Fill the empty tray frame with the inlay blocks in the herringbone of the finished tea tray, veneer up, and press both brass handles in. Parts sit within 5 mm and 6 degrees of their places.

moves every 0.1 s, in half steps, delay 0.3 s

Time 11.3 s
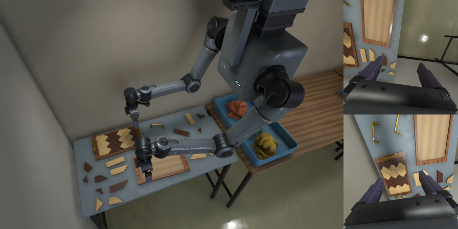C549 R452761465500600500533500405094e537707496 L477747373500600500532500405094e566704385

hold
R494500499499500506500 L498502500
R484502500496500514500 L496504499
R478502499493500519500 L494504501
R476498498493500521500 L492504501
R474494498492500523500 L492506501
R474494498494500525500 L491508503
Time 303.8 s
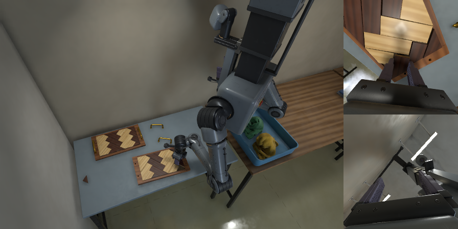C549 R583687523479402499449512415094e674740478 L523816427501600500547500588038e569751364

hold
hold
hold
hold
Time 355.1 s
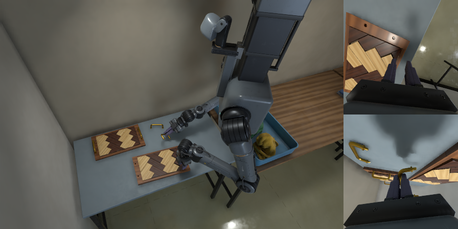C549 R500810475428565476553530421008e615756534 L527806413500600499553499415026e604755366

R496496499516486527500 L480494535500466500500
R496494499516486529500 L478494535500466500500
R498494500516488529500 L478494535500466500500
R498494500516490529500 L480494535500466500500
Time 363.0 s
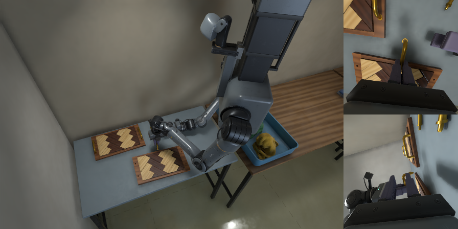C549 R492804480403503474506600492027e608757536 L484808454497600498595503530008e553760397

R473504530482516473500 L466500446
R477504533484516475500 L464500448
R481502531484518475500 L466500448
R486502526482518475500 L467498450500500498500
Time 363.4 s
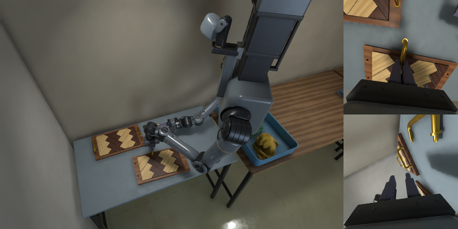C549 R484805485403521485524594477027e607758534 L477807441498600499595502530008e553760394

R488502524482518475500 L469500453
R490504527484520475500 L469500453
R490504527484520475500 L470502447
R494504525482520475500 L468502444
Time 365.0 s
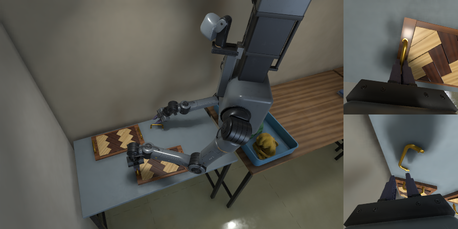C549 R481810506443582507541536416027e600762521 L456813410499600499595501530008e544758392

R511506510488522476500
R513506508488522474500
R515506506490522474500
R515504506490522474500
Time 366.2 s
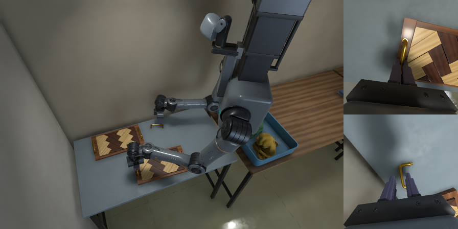C549 R490816510498600500504500400027e581762510 L456812410499600499595501530008e544758392

hold
R500500500
hold
hold
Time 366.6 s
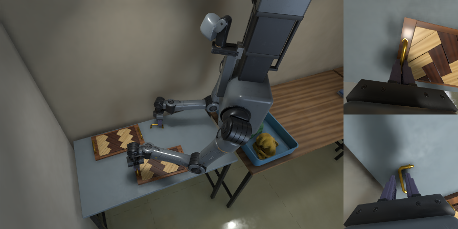C549 R490820509500600500502500400027e579762508 L456812410499600499595501530008e544758392

hold
L500502500
L502502500
L502502498500502500500
L500504498
L500506500
L500506502
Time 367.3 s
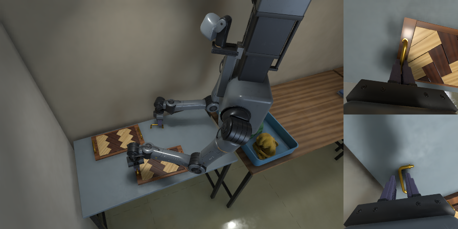C549 R490820509499600500503500400027e579762508 L456813410499600499595501530008e545758392

L500504500
L500504498
L500504500
L500504500
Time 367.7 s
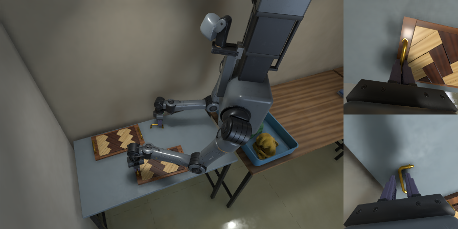C549 R490820509499600500503500400027e579762508 L456814410499600499596501529008e545758392

L500504500
L500504500
hold
hold
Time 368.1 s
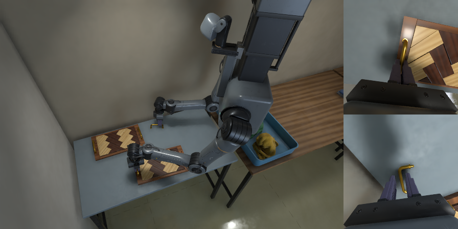C549 R490820509499600500503500400027e579762508 L456815410499600499596501529008e545758392

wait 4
L502502498
L502504500
L502506500
L502506498
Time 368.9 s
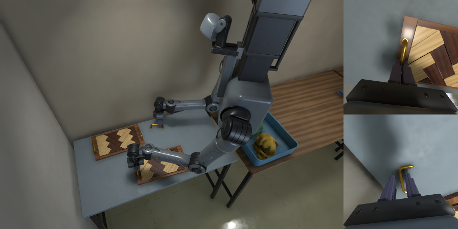C549 R490820509499600500503500400027e579762508 L456815410499600499596501529008e545758392

L502506498
L502506498
L500506498
L502508498
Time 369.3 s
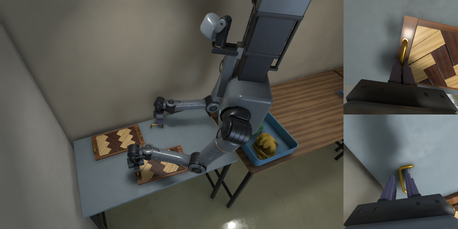C549 R490820509499600500503500400027e579762508 L456816410499600499596501529008e545758392

L502510498
L502512498
L502514498
L502516498
hold
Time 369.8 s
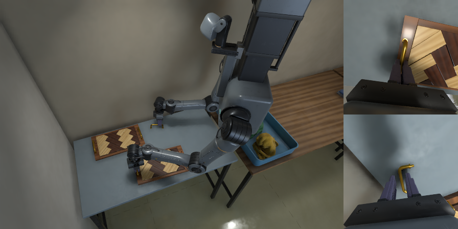C549 R490820509499600500503500400027e579762508 L456817410499600499596501529008e545758393

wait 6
L502518498
L502520500
L502522500
L502524500
L502526500
L502526500
hold
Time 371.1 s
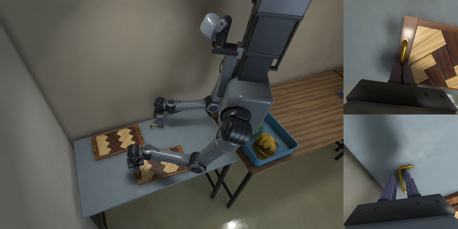C549 R490820509499600500503500400027e579762508 L456817410499600499596501529008e544758393

L502524500
hold
hold
hold
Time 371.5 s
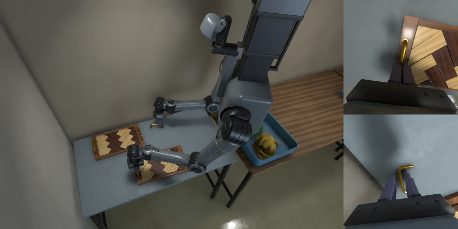C549 R490820509499600500503500400027e579762508 L456818410499600499596501529009e544758393

hold
L502520500
L502518498
L502514498
L502510498
L502506498
L502502498
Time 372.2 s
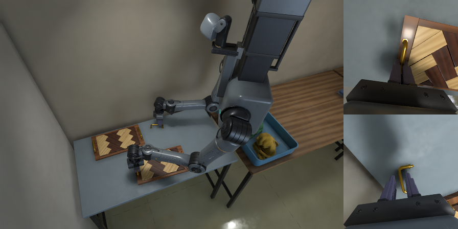C549 R490820509499600500503500400027e579762508 L456818410499600499596501529008e544758393

L504500499
L504496499
L504494499
L502492500
hold
L498494502
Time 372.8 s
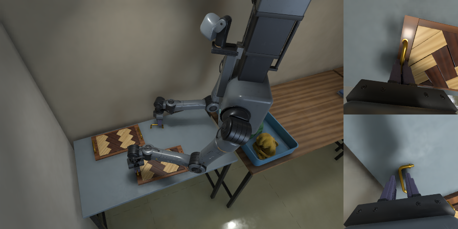C549 R490820509499600500503500400027e579762508 L456818410499600499595501530008e545758393

hold
L498496500
hold
hold
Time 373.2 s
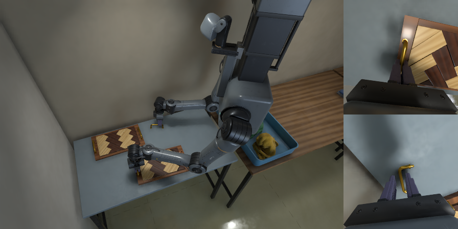C549 R490820509499600500503500400027e579762508 L457817410499600499595501530008e545758392

hold
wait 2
L498496498
hold
hold
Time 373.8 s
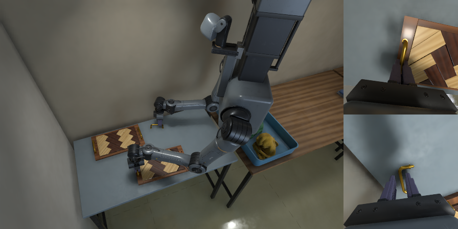C549 R490820509499600500503500400027e579762508 L457817410499600499596501529008e545758392

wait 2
L496502497
L496504497
L496504497
L496504497
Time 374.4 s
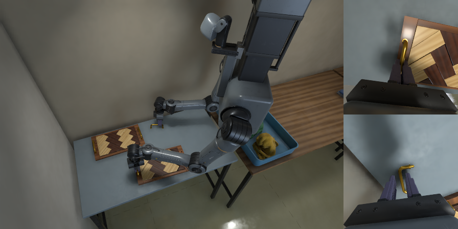C549 R490820509499600500503500400027e579762508 L457816410500600499596501530008e545758392

L498506498
L498506500
hold
hold
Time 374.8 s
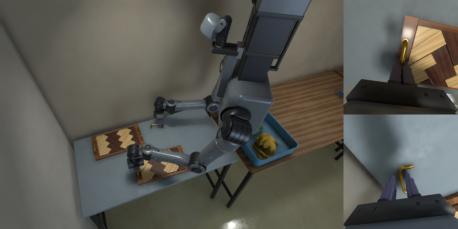C549 R490820509499600500503500400027e579762508 L456817410500600499596500530008e544758393

L498500500500500500514
L498500500502500500509
hold
hold
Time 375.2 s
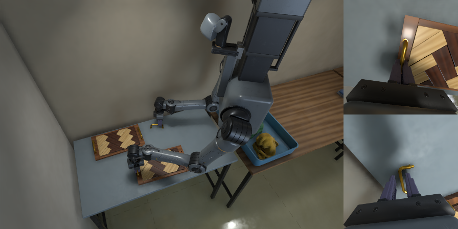C549 R490820509500600500503500400027e579762508 L456818410499600499596501530008e544758393

hold
hold
L502500500
L500496502
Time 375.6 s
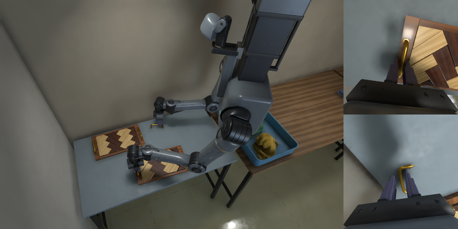C549 R490820509499600500503500400027e579762508 L456818410499600499596501530017e544758393

L498490502
L498486502
L498484502
L498482502
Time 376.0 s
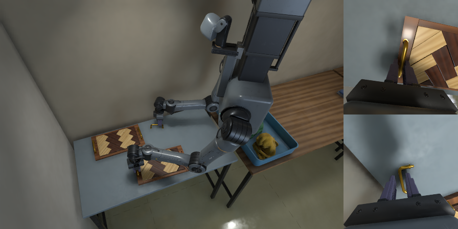C549 R490820509499600500503500400027e579762508 L456817410499600500596501529017e545758393

L498480502
L497482506
L496486510
L496492512
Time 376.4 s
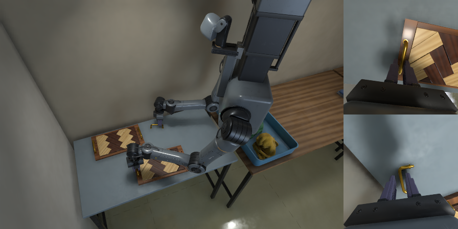C549 R490820509499600500503500400027e579762508 L456813410499600500596501530017e544757393

L496498510
L499500506
L500500502
hold
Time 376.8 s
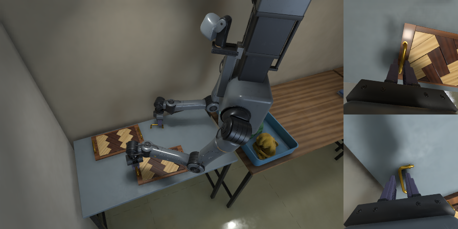C549 R490820509499600500503500400027e579762508 L455811412499600500596501530017e543757393

L500500500500500500482
hold
hold
hold
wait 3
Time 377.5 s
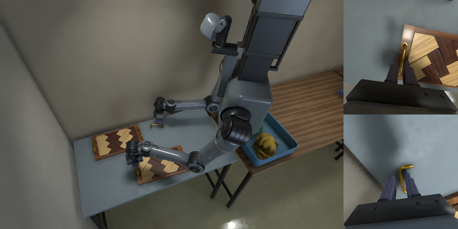C549 R490820509499600500503500400027e579762508 L455811413499600500596501530013e542757393

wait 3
L502502500
L502504502
hold
L500500500
hold
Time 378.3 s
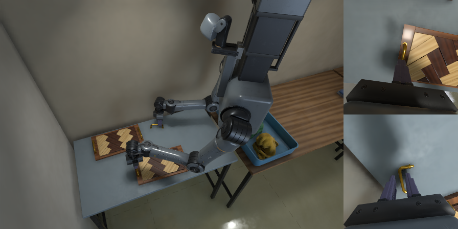C549 R490820509499600500503500400027e579762508 L455811413499600500596501530000e543757393

hold
L502502502
hold
L504504503
L504506503
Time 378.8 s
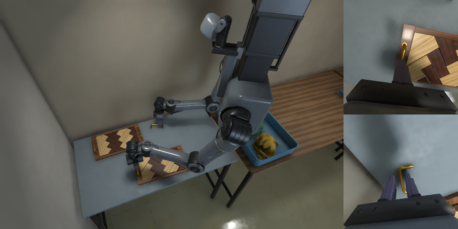C549 R490820509499600500503500400027e579762508 L455811413499600500596501530000e543757393

L504506503
L502506500
L502508498
L502508498
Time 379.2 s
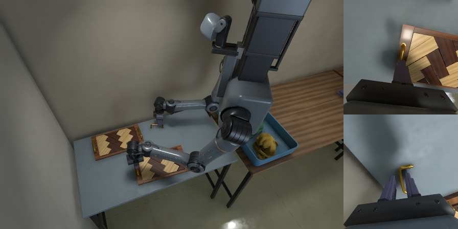C549 R490820509499600500503500400027e579762508 L456812414499600500596501530000e543757393

L502512498
L502516500
L502520500
L502522498
L502524498
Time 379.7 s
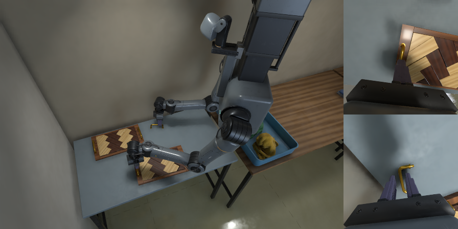C549 R490820509499600500503500400027e579762508 L456813414499600500596501530000e544757393

L502528498
L502530498
L502532498
L502536500
L502538500
L502540500
L502542498
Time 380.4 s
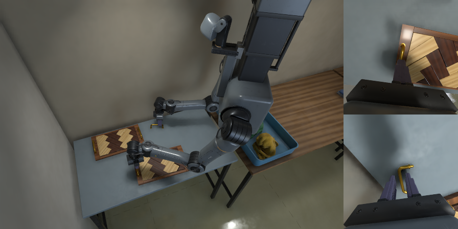C549 R490820509499600500503500400027e579762508 L456813414499600500596501530000e543757393

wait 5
L502540498
L502538498
L502532498
L502524498
L502518498
L502510498
L502504498
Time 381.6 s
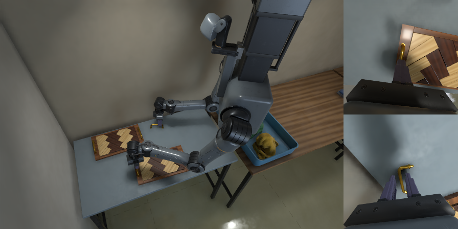C549 R490820509499600500503500400027e579762508 L456813414500600500596500530000e543757393

L500498498
L500494498
L498492500500500500520
hold
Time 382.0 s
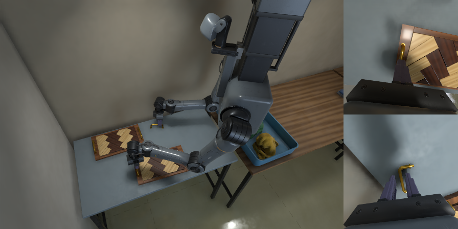C549 R490820509499600500503500400027e579762508 L456813414499600500596501529000e544757393

hold
hold
hold
hold
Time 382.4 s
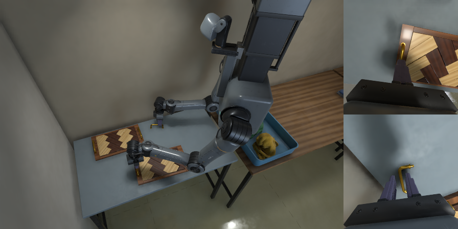C549 R490820509499600500503500400027e579762508 L456811413500600500596501529000e543757393

L500502500
L500504500
L502508500
L502512500
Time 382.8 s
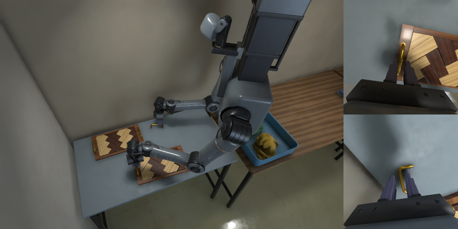C549 R490820509499600500503500400027e579762508 L456811413500600500596501530020e543757393

L500514498
L500516498
L500514500
L500512502
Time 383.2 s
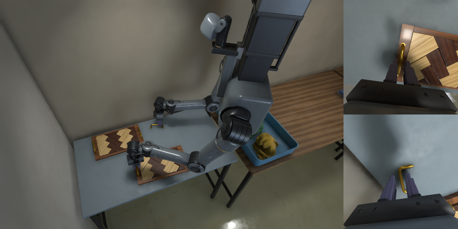C549 R490820509499600500503500400027e579762508 L456813413500600500596501530020e544757393

L500508500
L500504500
hold
hold
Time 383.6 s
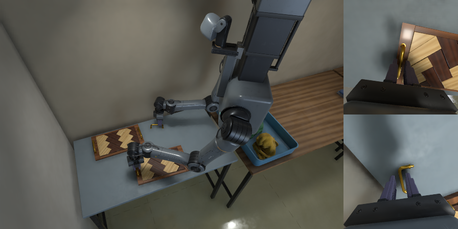C549 R490820509499600500503500400027e579762508 L456816413500600500596500529020e544757394

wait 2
L498500500
L498500500500500500495
L498500500
hold
L500500500500500500495
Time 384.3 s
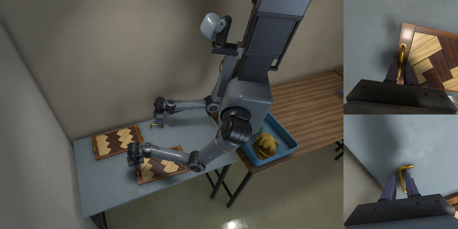C549 R490820509499600500503500400027e579762508 L456816413500600500596500530020e544757394

hold
L500500500500500500497
hold
hold
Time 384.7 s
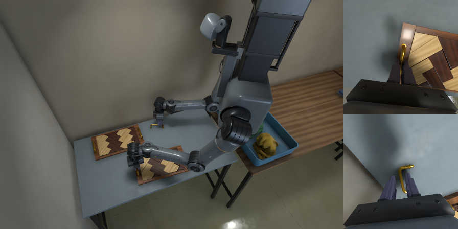C549 R490820509499600500503500400027e579762508 L456816413500600500596501529011e543757394

hold
L500500500500500500497
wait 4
L500498502
L500496502
hold
L500498500
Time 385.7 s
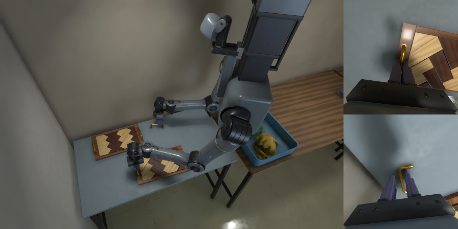C549 R490820509499600500503500400027e579762508 L456816413500600500596501530009e543757394

L500496500
L500496502
hold
hold
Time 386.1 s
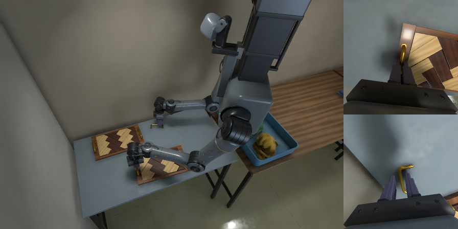C549 R490820509499600500503500400027e579762508 L456816413499600499596501530009e543757394

hold
hold
hold
L500500502500502500507
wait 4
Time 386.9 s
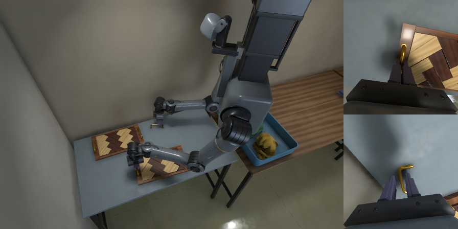C549 R490820509499600500503500400027e579762508 L455815413500600499596501529009e543757394

L500500500
hold
hold
hold
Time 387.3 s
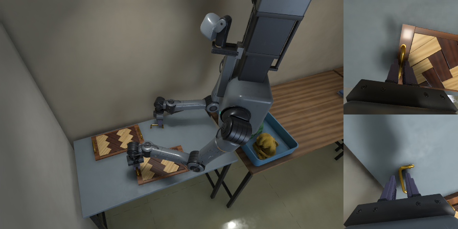C549 R490820509499600500503500400027e579762508 L455815414500600499596501529016e543757394

L500492500
L500484500
L500482498
L500482498
hold
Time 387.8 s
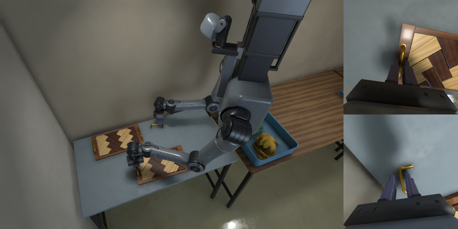C549 R490820509499600500503500400027e579762508 L456815414500600499596501529016e543757394

hold
L498500500500500500484
hold
hold
